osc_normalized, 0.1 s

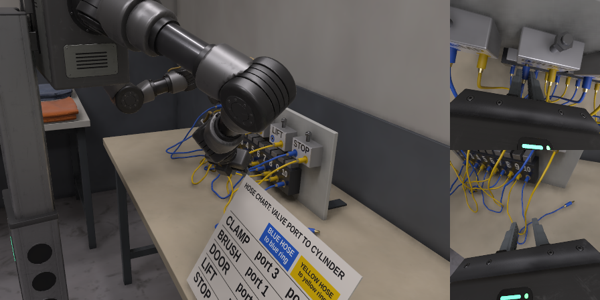R 400 -266 195, 61 35 -71, 50 -87 0, 30. L 654 205 199, 49 -6 -87, -11 -99 0, 14. Base. Camera -190 -1161 687, 48 80 -37, 86 -51 3

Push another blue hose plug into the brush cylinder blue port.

[0.000, 0.000, 0.000, 0.000, 0.000, 0.000, 0.46, 0.013, -0.001, -0.001, 0.000, 0.000, 0.000, 1.00, -0.002, 0.000, 0.001]
